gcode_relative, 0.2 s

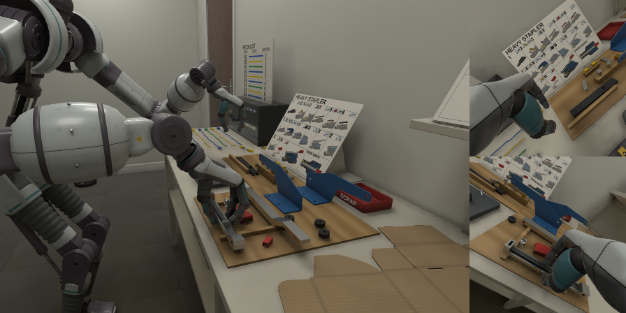R 594 -501 31, 0 0 -100, 98 18 0, 17, tips 22 39 152, 30 76 155, 6 77 154. L 698 59 135, 0 0 -100, -100 0 0, 18, tips 21 -31 153, 23 -85 155, 8 -55 93. Camera 534 -1143 385, 14 95 -30, 99 -14 0

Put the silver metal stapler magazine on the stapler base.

T1 G91 G1 X-0.2 Y-0.1 Z6.1 A0.0 B0.0 C0.0 S2.3
T2 G91 G1 X0.0 Y-0.1 Z0.0 A0.0 B0.0 C0.0 S18.8
